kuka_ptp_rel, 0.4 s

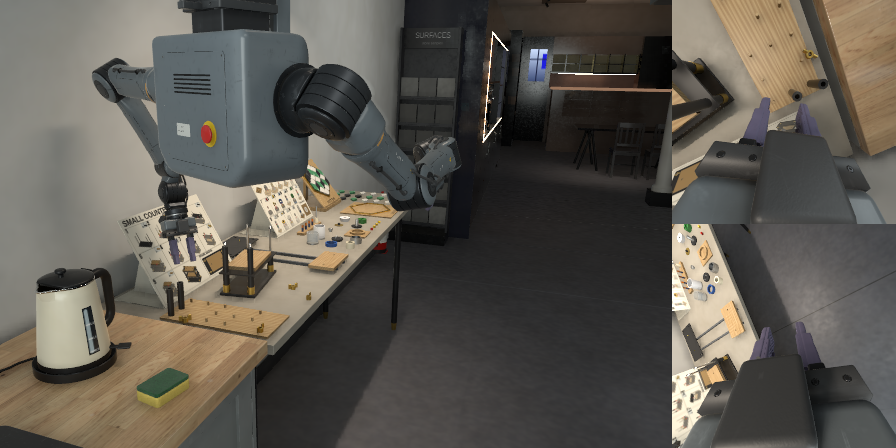R joints 51 -5 -23 54 -49 -57 69, 707 45 322, 45 38 -81, 18 -93 -33, 33. L joints 42 101 -102 108 -32 13 -7, 138 498 148, -5 -34 -94, -99 15 0, 39. Torso joints 691. Base. Camera -615 -930 690, 67 69 -26, 72 -69 2

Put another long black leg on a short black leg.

R: GRIP(33.3)
L: PTP_REL {A1 -2.71, A2 -3.42, A3 -3.08, A4 -3.66, A5 4.60, A6 -0.17, A7 -4.38}
